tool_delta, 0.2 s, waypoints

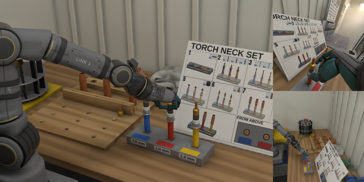R 62 643 1176, 16 84 52, 96 0 -29, 16, tips 13 18 104, 18 60 105, 4 31 88. Base. Camera 792, -2 45 89, 100 5 0

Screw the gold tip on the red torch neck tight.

R500501500500500500501t500500500i500500500m500500500 B500500500
